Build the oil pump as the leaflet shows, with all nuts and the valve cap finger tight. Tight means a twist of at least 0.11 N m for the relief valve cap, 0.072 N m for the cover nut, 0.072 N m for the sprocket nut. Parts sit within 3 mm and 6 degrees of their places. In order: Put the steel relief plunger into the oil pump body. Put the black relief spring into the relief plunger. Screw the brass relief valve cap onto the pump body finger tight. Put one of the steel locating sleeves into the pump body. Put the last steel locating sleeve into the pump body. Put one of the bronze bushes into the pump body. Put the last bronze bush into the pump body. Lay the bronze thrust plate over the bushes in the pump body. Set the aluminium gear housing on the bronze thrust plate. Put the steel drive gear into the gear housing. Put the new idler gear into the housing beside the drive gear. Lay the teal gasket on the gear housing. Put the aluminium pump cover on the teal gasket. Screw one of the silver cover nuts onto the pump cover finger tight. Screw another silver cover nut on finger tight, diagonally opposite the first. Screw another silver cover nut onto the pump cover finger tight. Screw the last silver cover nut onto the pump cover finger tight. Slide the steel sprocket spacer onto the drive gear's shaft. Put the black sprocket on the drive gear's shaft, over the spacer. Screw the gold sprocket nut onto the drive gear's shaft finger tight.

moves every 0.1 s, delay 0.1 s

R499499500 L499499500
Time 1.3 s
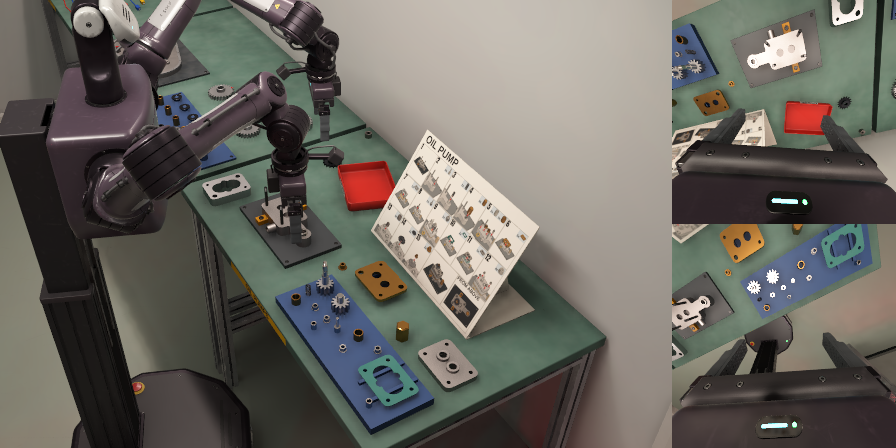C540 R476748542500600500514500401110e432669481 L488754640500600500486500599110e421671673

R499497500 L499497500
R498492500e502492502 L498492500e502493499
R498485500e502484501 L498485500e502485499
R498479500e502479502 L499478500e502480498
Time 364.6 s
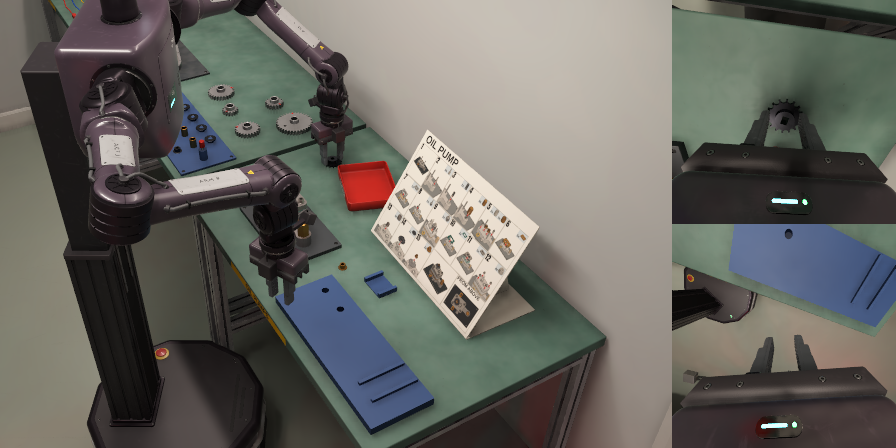C540 R470780521500600500582500442029e414689478 L494823704500600500585500552041e440704722

hold
hold
hold
hold
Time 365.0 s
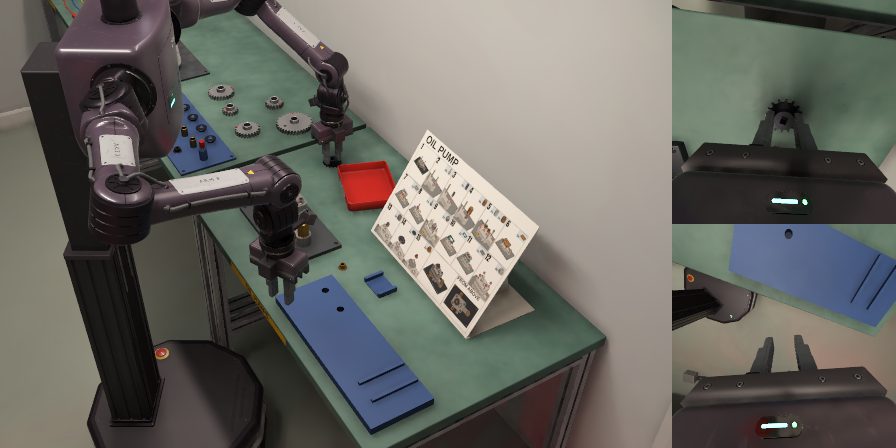C540 R470780521500600500582500442029e414689478 L494823704500600500585500552027e440704722

hold
L498494499
L497487497500501500500
L495479490500506500500
L490475481500511500500
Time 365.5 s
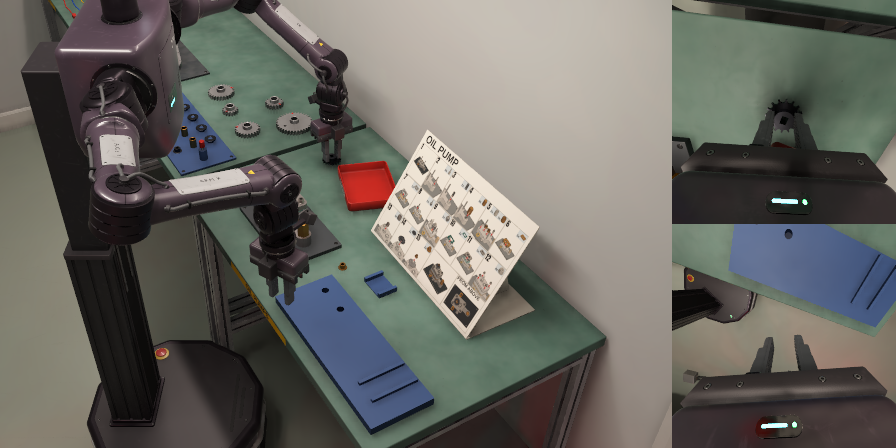C540 R470780521500600500582500442029e414689478 L493819703500600500586500550027e439703723

L485472471500516500500
L480472463500521500500e498486503
L478474458500524500500e503488499
L477476456500526501500e507490496
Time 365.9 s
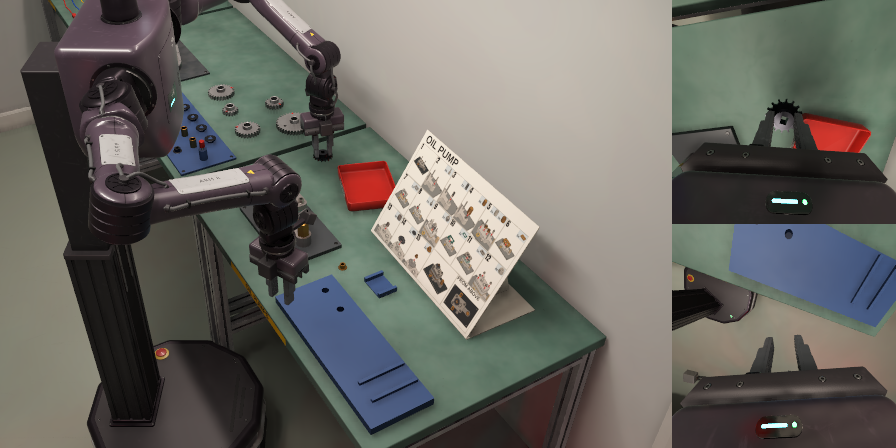C540 R470780521500600500582500442029e414689478 L486807689501600500597499525027e436697725

L477476455500526501500e510491494
L477476455500526500500e513491491
L477477455500526500500
L477476455500526501500
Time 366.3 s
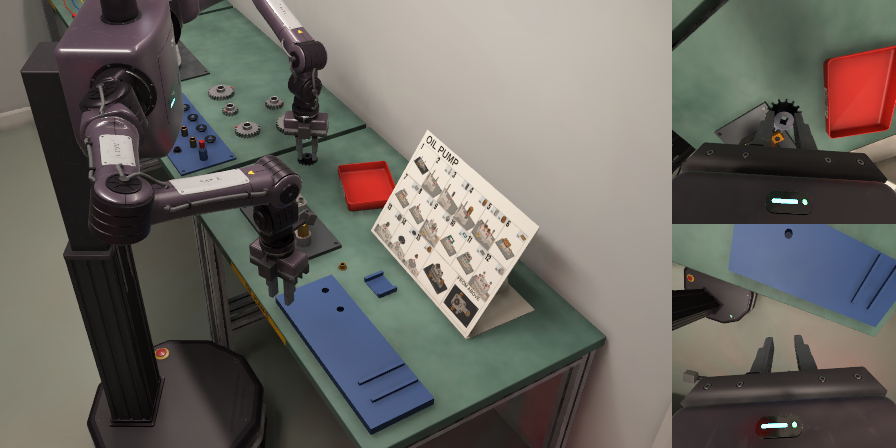C540 R470780521500600500582500442029e414689478 L475796666500600501598500480027e441692722

L477476455500526501500
L477478456499526500500
L478482460499524500500
L481487465500520500500e523492473
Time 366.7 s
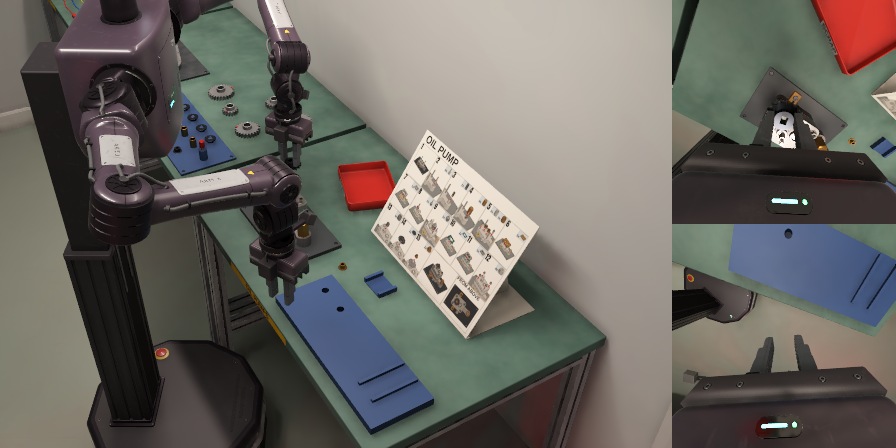C540 R470780520500600500582500442029e414689478 L466786647500600500582500443027e451689713

L486495475500515501500
L491501484500510501500
L495505493
L497505499
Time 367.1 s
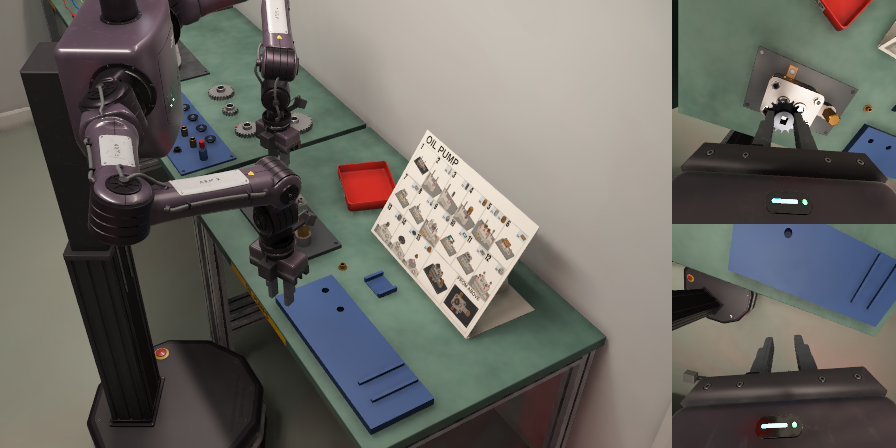C540 R470780520500600500582500442029e414689478 L462786639500600501572501431027e456688706

L498503502499500500500
hold
hold
L499499500
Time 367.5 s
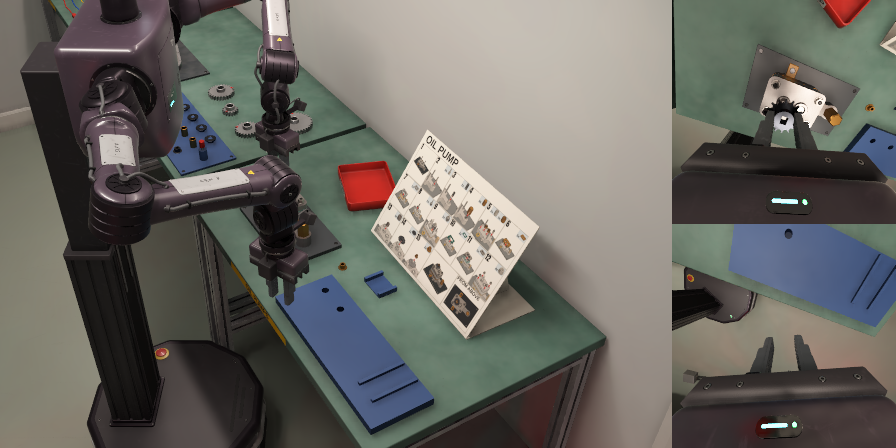C540 R470780521500600500582500442029e414689478 L461787639500600500572501431027e456689706

hold
hold
hold
hold
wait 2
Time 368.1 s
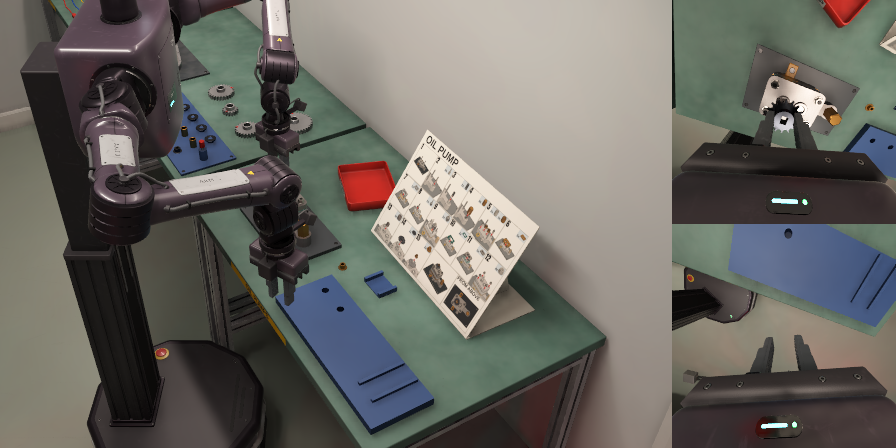C540 R470780520500600500582500442029e414689478 L461787639500600500572501431027e456689706

L499500502
L498501503500500499500
L498503503
L498504502
L499505501
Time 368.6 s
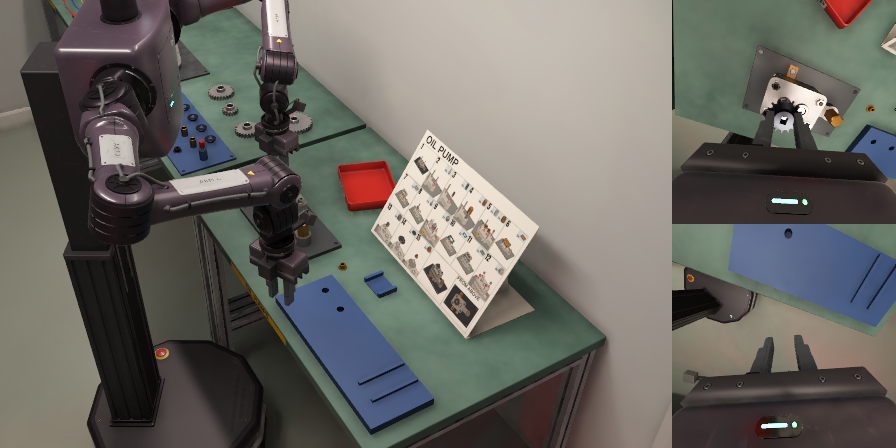C540 R470780520500600500582500442029e414689478 L461788639500600500572500431027e456690706

L499505501
L499505501
L499505501
L499504501
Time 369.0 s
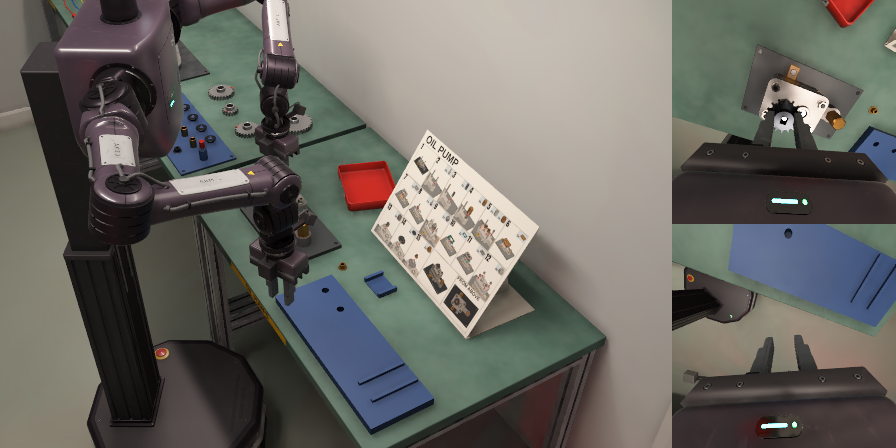C540 R470780520500600500582500442029e414689478 L461791639500600500572500431027e456691706

L499504501
L499505501
L499505501
L499505501
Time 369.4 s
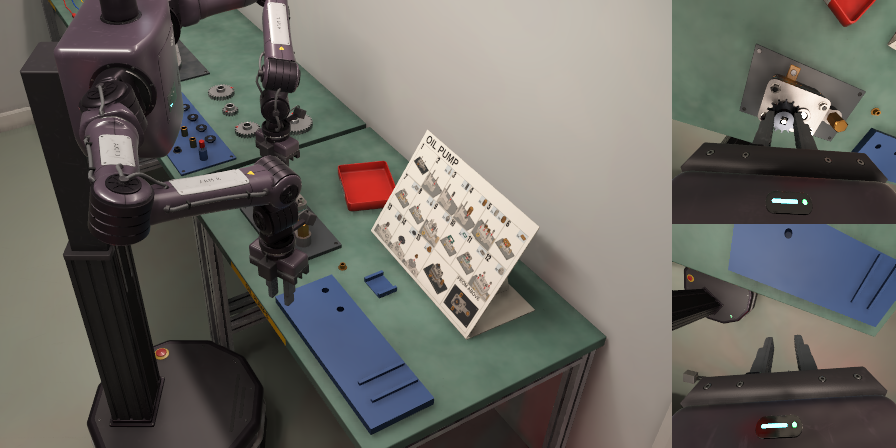C540 R470780520500600500582500442029e414689478 L461793639500600500572500431027e456693706

L499505501
L499505501
L499503501
hold
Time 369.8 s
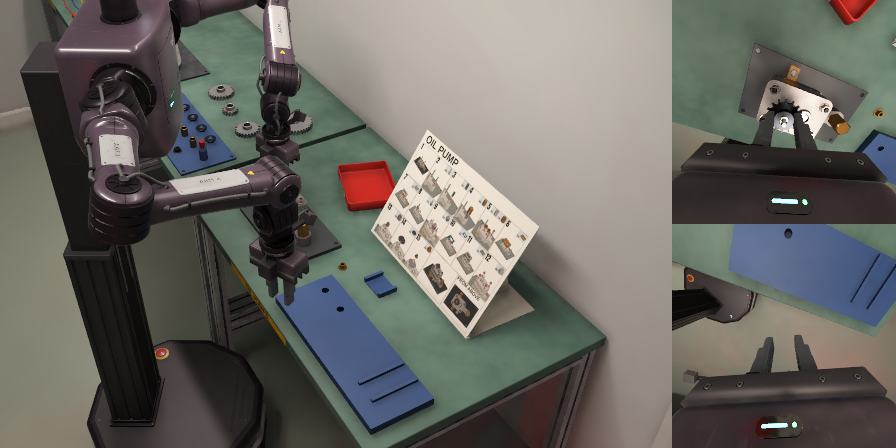C540 R470780520500600500582500442029e414689478 L461795639500600500572500431027e457694705

hold
L499499501
hold
hold
hold
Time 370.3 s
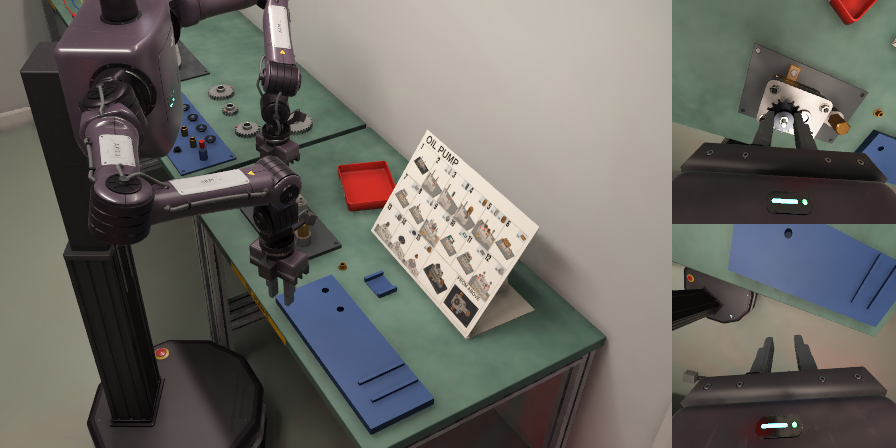C540 R470780520500600500582500442029e414689478 L461795639500600500572500431027e457694705

L499500501500500500510
L499500501500500500509
hold
hold
hold
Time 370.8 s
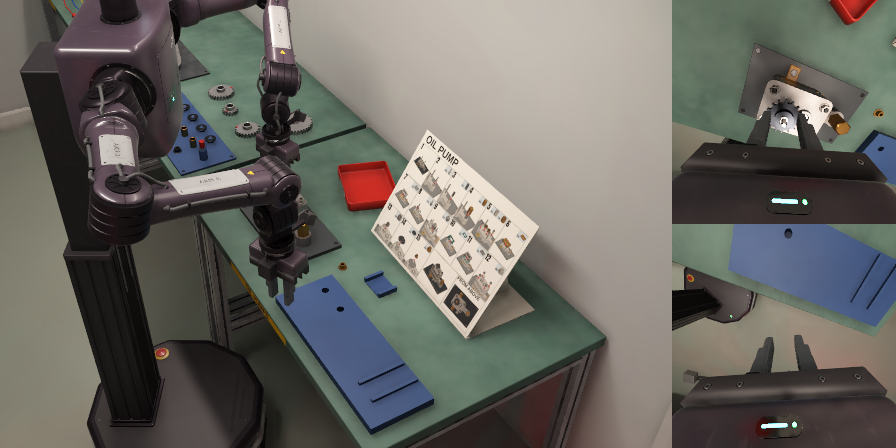C540 R470780520500600500582500442029e414689478 L461795639500600501572500431037e457694705

L499496501
L499491501
L501486498
L504482494499498500500
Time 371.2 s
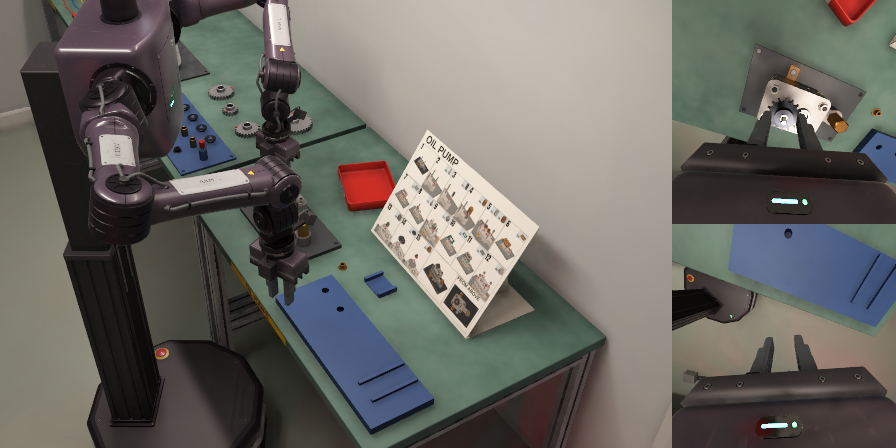C540 R470780521500600500582500442029e414689478 L462792639500600500572500431036e457692705

L510485487500496500500
L517491480500495500497
L523500473500494500500
L527511468500492500500
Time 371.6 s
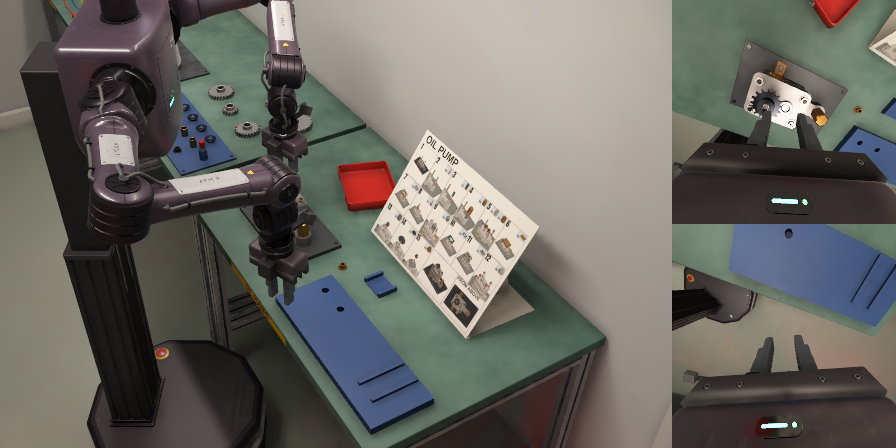C540 R470780521500600500582500442029e414689478 L468787632500600500576500436036e459691701

L529518465500491499500
L528521466500491499495e514513458
L528523467499491499500e511513458
L528523467499492499500e507518459
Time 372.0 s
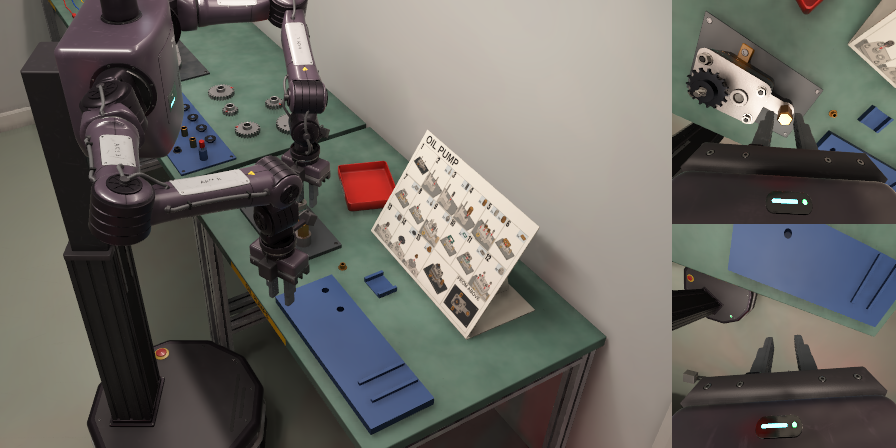C540 R470780520500600500582500442029e414688478 L481796616500600501584501446028e466696684

L528523467499492500500e504520457
L528524467499492499500e502518452
L526524469500492499500
L524524473500493499500
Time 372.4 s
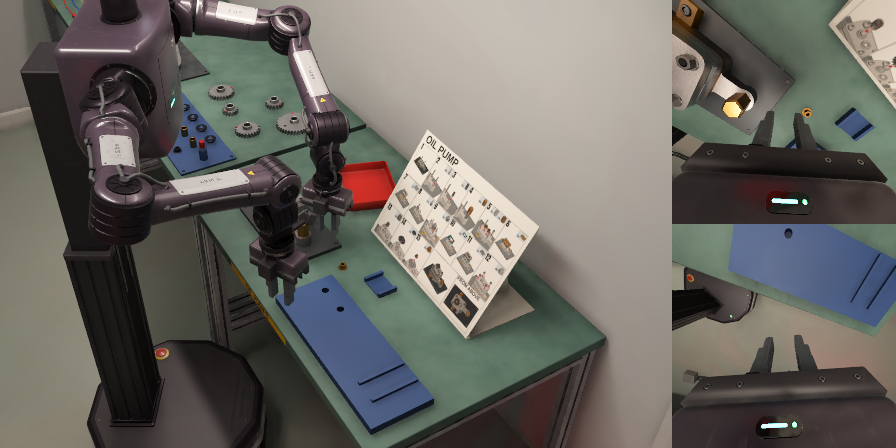C540 R470780520500600500582500442029e414689478 L493807601500600500590500457028e468703665

L518522480500495499500
L512519487499496499500
L506514493
L502509499500499499500
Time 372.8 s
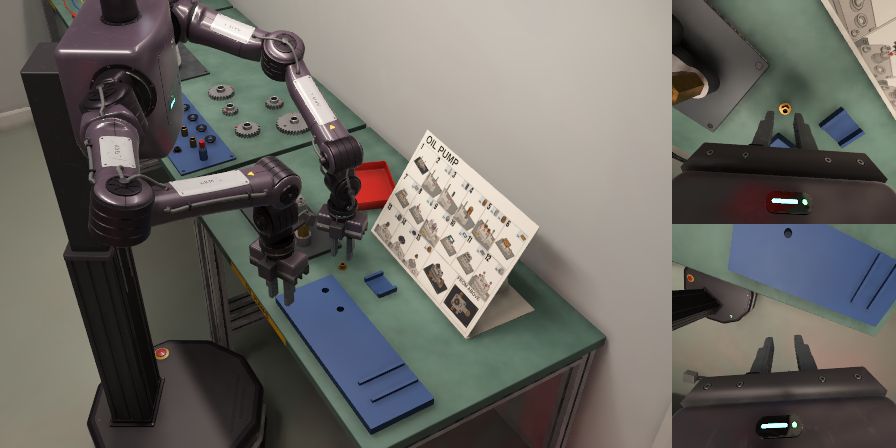C540 R470780520500600500582500442029e414689478 L501816592500600500594500465028e465711648

L500504501
hold
hold
hold
hold
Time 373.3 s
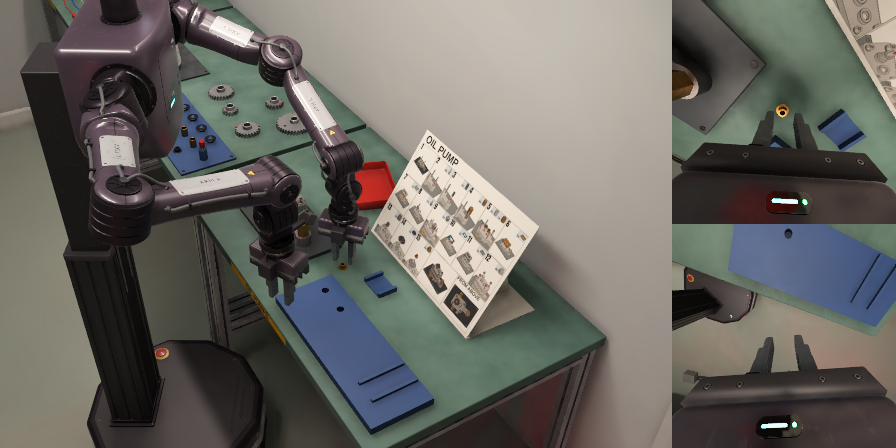C540 R470780520500600500582500442029e414689478 L501818592500600500594500465028e464712645

L498499502
L498499503
L498499503
hold
hold
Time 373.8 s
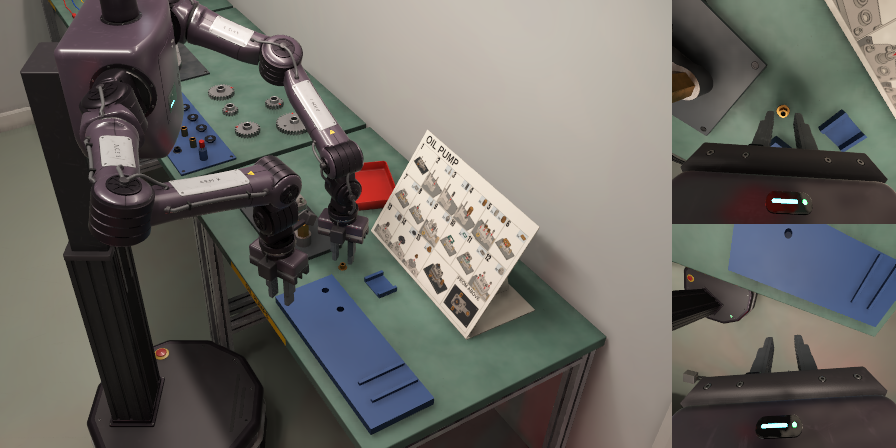C540 R470780520500600500582500442029e414689478 L501818592500600500594500465028e464712646

hold
L498501502
L498504502499499501500
L498508502499498501500
L498510502500498500500
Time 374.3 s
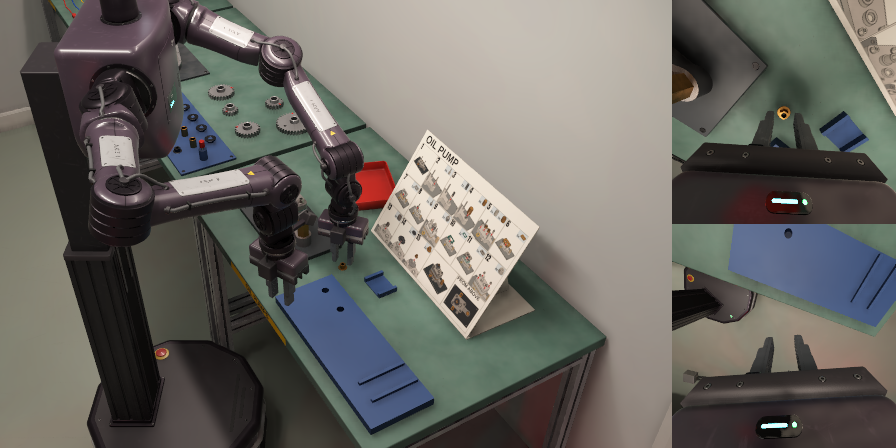C540 R470780520500600500582500442029e414689478 L501820592499600500594501466028e464714646

L498508501
L499505501
L498503501
hold
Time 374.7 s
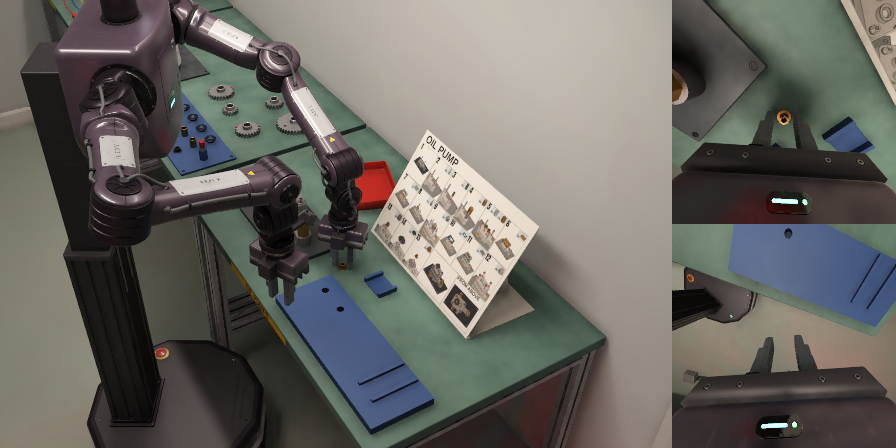C540 R470780520500600500582500442029e414689478 L501823592500600500594500467028e462716644

hold
L499498502500499500472
hold
hold
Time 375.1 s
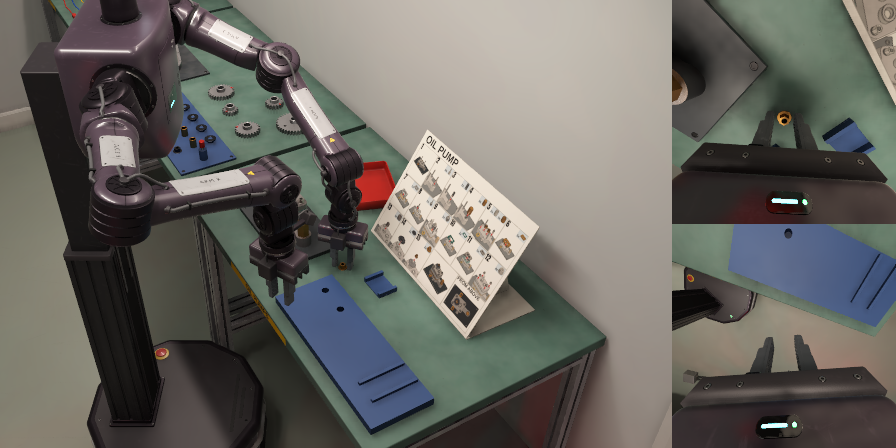C540 R470780520500600500582500442029e414689478 L501823592499600500595501468028e462716644

hold
hold
hold
hold
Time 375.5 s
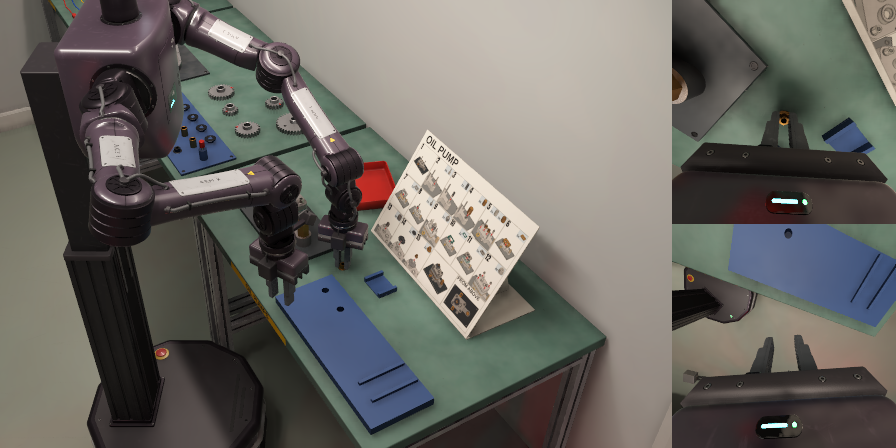C540 R470780520500600500582500442029e414689478 L501823592499600500595501468012e462716644

hold
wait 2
L498494502
L497488503500499499500
L494482508500495500500
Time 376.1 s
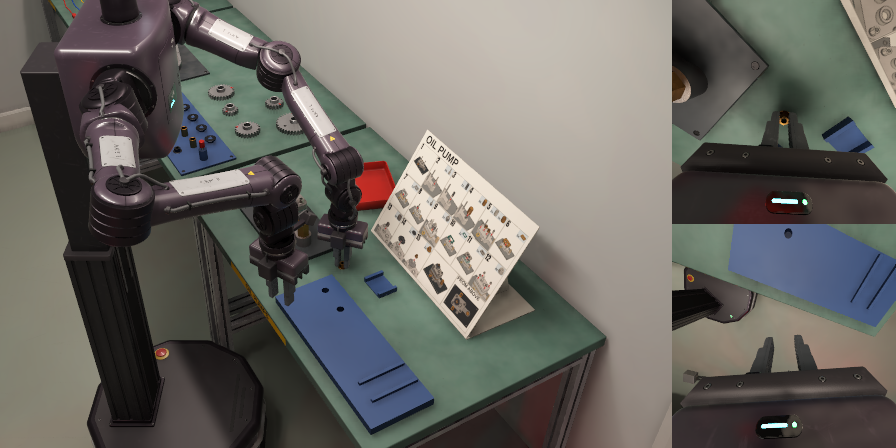C540 R470780520500600500582500442029e414689478 L501821593500600500595500468012e463714646

L488477513500490500500
L482472521500484500500
L477470527500479501500
L474471531500476501500e502490545
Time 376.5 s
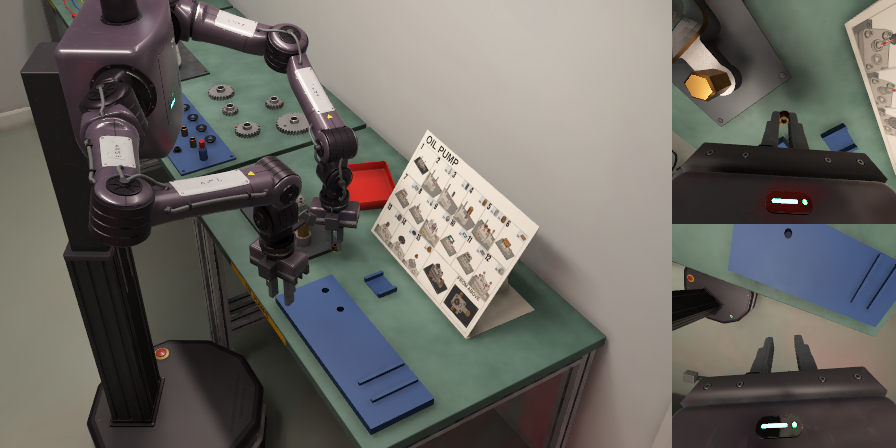C540 R470780520500600500582500442029e414689478 L495811599500600500599500487012e466711658

L471473533500473501500e498491546
L470474534500472500500e496488543
L470476535500472500500e496478538
L469477536500471501500e494475536
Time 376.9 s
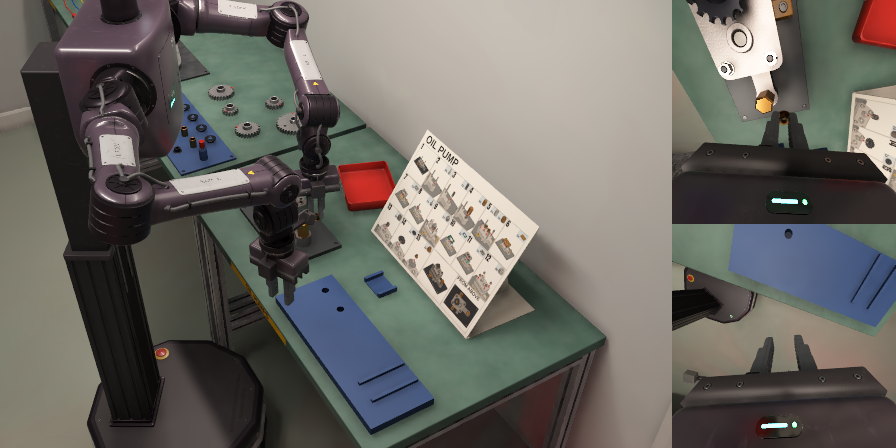C540 R470780521500600500582500442029e414688478 L482798616501600499595499533012e466703683

L468477536500471502500e491475535
L469477536500471501500e489472532
L469479535501472501500e487475532
L472484531500475502500e484488529
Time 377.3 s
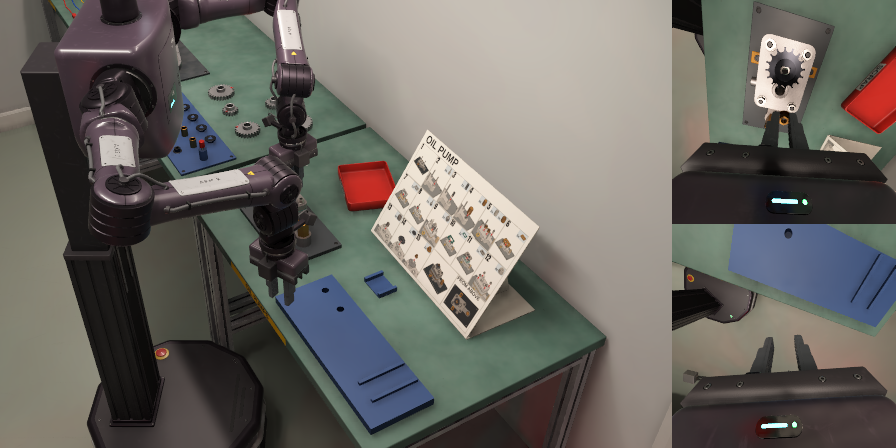C540 R470780520500600500582500442029e414689478 L470789629501600499575500566012e462694696

L477490526500479501500e485491523
L484497518501485501500e492491512
L490502511500491501500e495494507
L495505505500496500500
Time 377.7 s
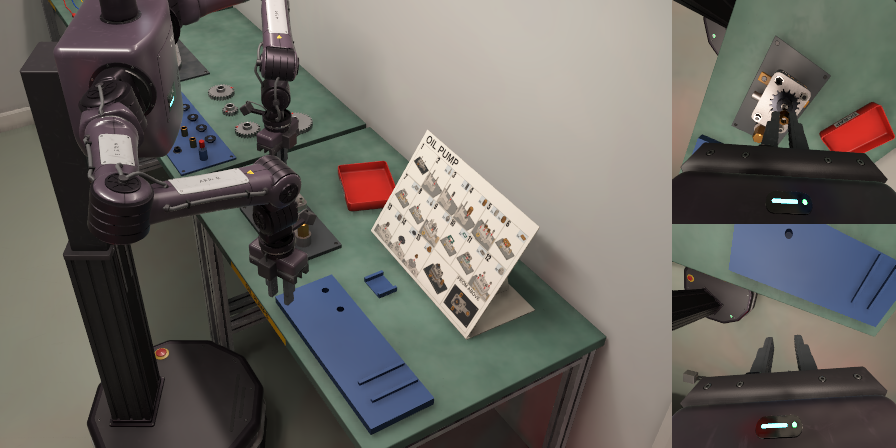C540 R470780521500600500582500442029e414689478 L462786639500600500554500584012e456689706

L498505503
hold
L499500501
hold
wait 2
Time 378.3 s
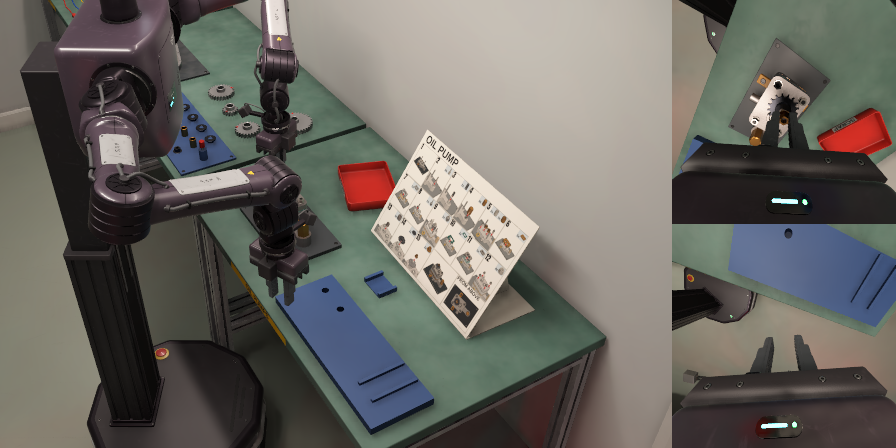C540 R470780520500600500582500442029e414688478 L461787640500600500552500585012e455689707

hold
L500500500
hold
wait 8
L498501500
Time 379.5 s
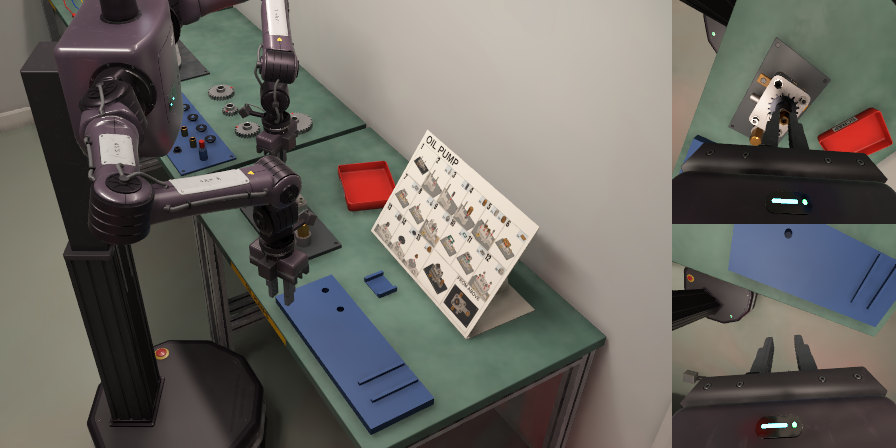C540 R470780520500600500582500442029e414688478 L461787639500600500552500585012e456689707

L497502500
L498504501
L499505501
L499505501
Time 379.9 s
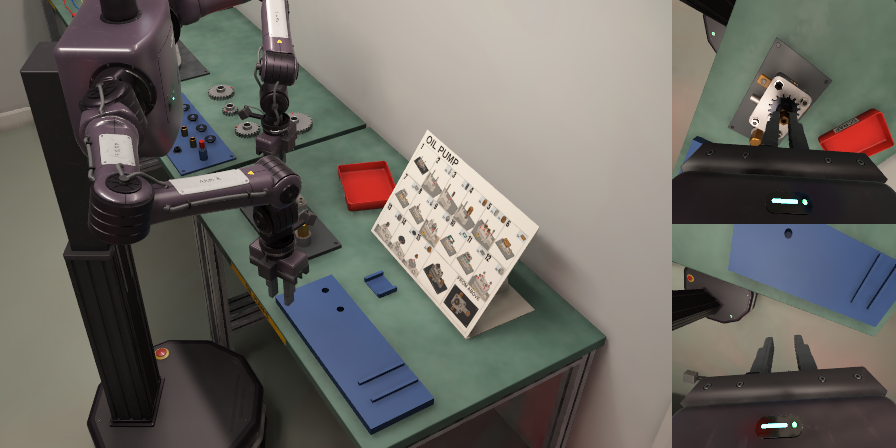C540 R470780520500600500582500442029e414688478 L461789639500600500552500585012e456690706

L498505501
L498505501
L499504501
L499499501
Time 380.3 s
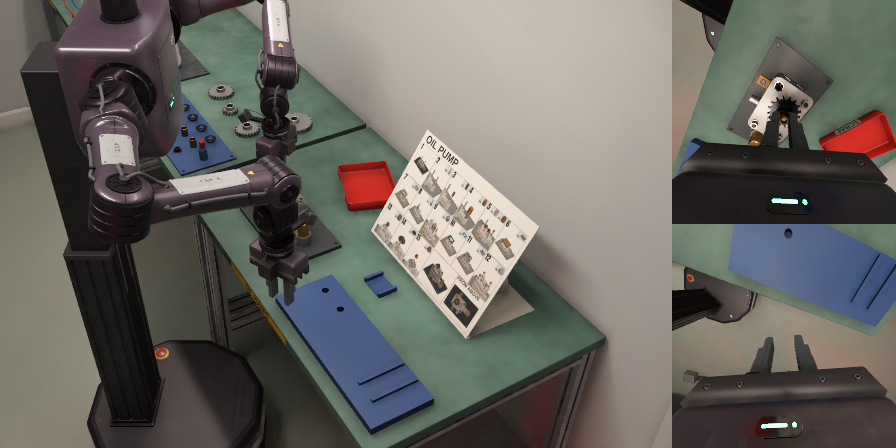C540 R470780520500600500582500442029e414688478 L461791639500600500552500585012e456691706

hold
hold
hold
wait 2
R498500507501500499500 L499500501500524500500
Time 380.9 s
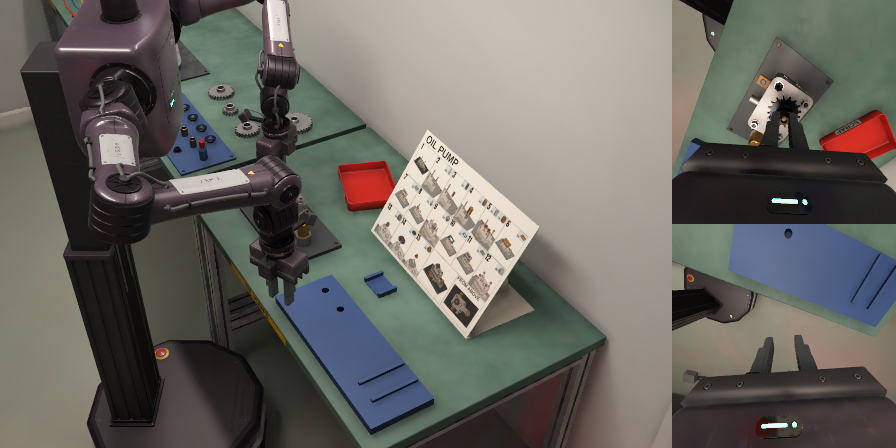C540 R470780520500600500582500442029e414688478 L461791639500600500552500585012e456691706

R497501515503500497504 L499500501500549500500
R495502527507499495500 L499500501500557500500e503489496
R493503538510499493511 L499500501500557500500
R492504549512499491500 L499500501499557500500
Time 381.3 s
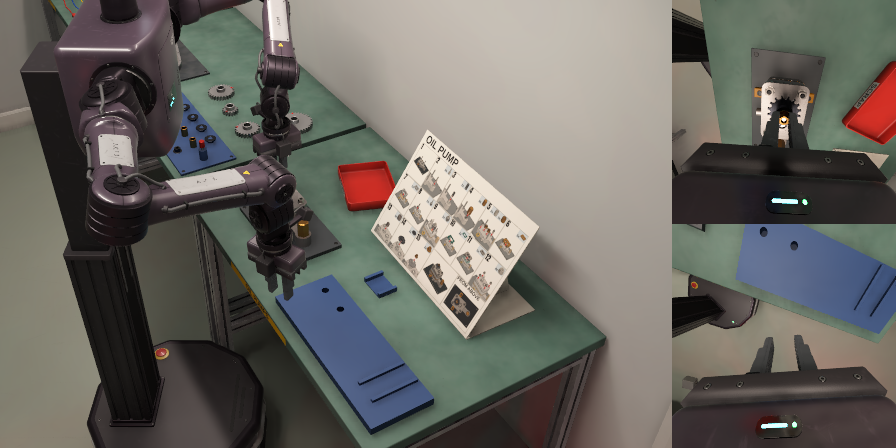C540 R469781527504600506582500443029e412689478 L461791639500600500591500542012e457688705

R491504555514499490520 L499500501499556500500e502490495
R490504558516498490500 L499500501500556499500
R490504558516498490509 L499500501500557499500
R490503558516499489500 L500500501500557500500e503489493
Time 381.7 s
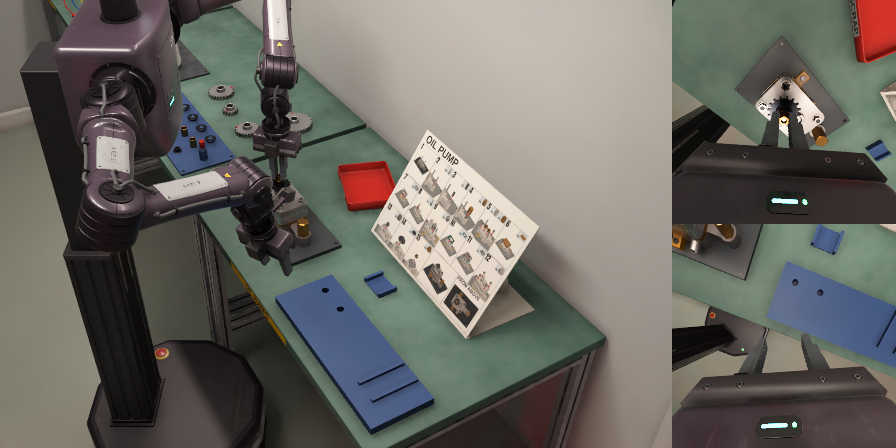C540 R466783550518595526583500444049e409692477 L461791639500600500591500458012e458684703

R490503558516499489509 L500500501500557500500
R490503558516498490500 L499500501499557500500e500499499
R490503558516498490506 L499500501499557500500
R490503558516499490500 L499500500499557500500e500503500
